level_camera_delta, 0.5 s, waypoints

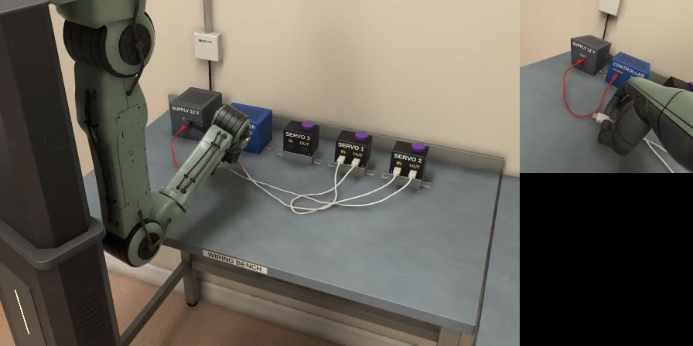R -125 826 1321, -33 94 10, 30 0 96, 2, tips 21 40 129, 25 70 132, 8 53 77, -14 50 69. Base. Camera 861, 0 54 84, 100 0 0

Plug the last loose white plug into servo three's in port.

R539471510500541500498t505529482i506470478m500500500r500501499 B500500500
